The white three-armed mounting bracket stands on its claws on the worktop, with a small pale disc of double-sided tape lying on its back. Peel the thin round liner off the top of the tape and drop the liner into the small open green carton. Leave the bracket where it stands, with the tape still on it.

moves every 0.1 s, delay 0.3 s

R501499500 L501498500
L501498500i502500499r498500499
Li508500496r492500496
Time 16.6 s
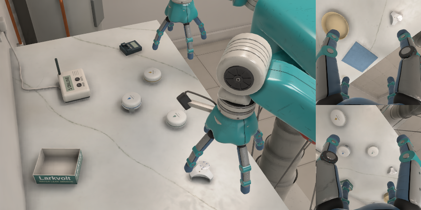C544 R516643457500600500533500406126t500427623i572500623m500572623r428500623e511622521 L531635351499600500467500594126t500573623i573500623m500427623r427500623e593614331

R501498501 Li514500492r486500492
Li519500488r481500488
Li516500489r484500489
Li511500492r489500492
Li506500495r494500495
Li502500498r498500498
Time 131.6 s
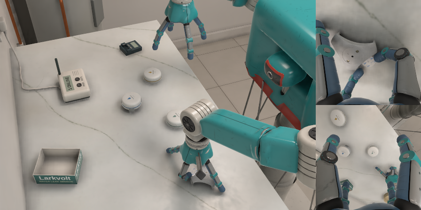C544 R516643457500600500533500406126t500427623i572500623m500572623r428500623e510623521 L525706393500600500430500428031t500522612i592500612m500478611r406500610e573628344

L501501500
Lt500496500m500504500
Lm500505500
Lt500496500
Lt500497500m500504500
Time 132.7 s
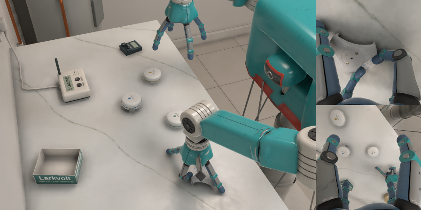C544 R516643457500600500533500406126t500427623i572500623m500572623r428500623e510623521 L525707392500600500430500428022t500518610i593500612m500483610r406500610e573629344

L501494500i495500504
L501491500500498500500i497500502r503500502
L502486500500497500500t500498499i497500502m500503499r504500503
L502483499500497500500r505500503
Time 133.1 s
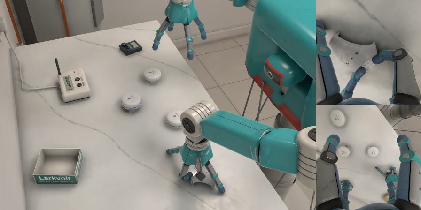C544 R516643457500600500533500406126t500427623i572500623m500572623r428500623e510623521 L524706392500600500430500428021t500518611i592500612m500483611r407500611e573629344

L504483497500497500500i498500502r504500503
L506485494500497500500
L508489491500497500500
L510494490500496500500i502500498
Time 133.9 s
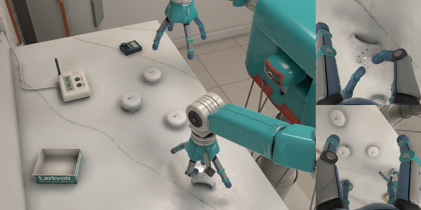C544 R516643457500600500533500406126t500427623i572500623m500572623r428500623e510623521 L528697389500600500436500423021t500518611i587500616m500483611r413500616e578623340

hold
hold
hold
hold
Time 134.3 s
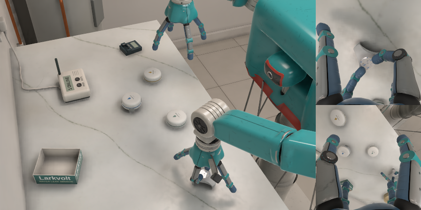C544 R516643457500600500533500406126t500427623i572500623m500572623r428500623e510623521 L530699386500600500440500420021t500518611i586500617m500483611r414500616e580624338

L501500500t500496498m500506497r501500500
L501501500t500494497i502500499m500509495r503500502
L501501500i501500500r505500503
L501500500t500495497m500507496
Lt500498499m500502499r500500499
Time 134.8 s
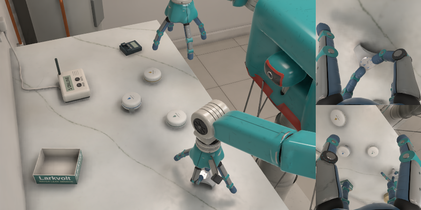C544 R516643457500600500533500406126t500427623i572500623m500572623r428500623e510623521 L530700386500600500440500420021t500518611i586500617m500483611r414500616e580624338

Lt500501500m500499500r497500498
Lt500503500m500498500
Li501500499m500497500
hold
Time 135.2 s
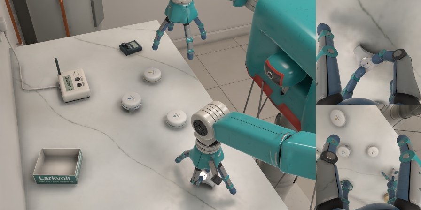C544 R516643457500600500533500406126t500427623i572500623m500572623r428500623e510623521 L530700385500600500440500420021t500517611i585500617m500483611r418500618e580625338

hold
L501496501t500501500
L501494501500502500500t500499500i513500490m500501500r489500492
L501495501500516500500t500497499i513500490m500504498r490500493
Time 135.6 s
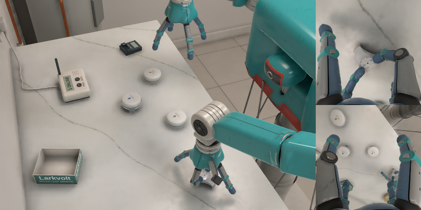C544 R516643457500600500533500406126t500427623i572500623m500572623r428500623e510623521 L530701385500600500440500420026t500520611i583500619m500481611r414500616e580625338

L501497501500531500500t500495498i509500493m500507497r497500498
L501498500500539500500t500496500i506500494m500504500r497500497e500500500
L501498500500537500500t500501501m500499501
L501498501500523500500t500499500i504500497m500501500r498500498
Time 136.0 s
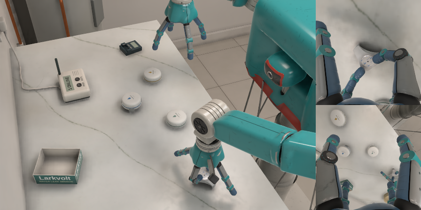C544 R516643457500600500533500406126t500427623i572500623m500572623r428500623e510623521 L530699386500600500428500431023t500518610i591500613m500482610r406500611e580624338

Lt500498501i504500496m500501501r498500498
Lt500499499m500502499r499500500
L501498500500500501500t500498501m500502501r499500499
Lt500496501m500504501
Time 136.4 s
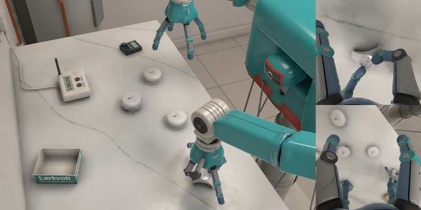C544 R516643457500600500533500406126t500427623i572500623m500572623r428500623e510623521 L530699386501600500406500467019t500517610i593500611m500485610r405500609e580625338

L501498500500500500500t500496501
Lt500495500m500505500
Lt500499499m500502499
Lt500497498i499500501m500505497r502500502
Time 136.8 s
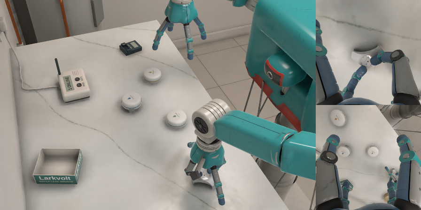C544 R516643457500600500533500406126t500427623i572500623m500572623r428500623e510623521 L530699386500600500406500467012t500513611i596500609m500487611r404500609e581625337

Lt500499499i501500500m500502499r499500500
Lt500497499i499500501m500504498r502500502
Lt500496498i496500503m500506496r505500504
Lt500499501i500500501m500499501r499500499
Lt500500501m500500501r499500499
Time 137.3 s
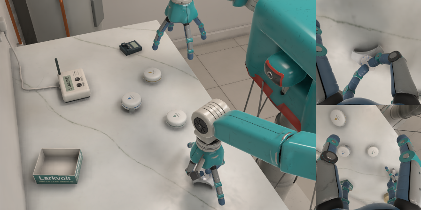C544 R516643457500600500533500406126t500427623i572500623m500572623r428500623e510623521 L530699386500600500406500467004t500509610i596500609m500492610r405500609e580625337

Lt500503502i503500498m500495503r497500497
L501499500
L501500499
L501501499
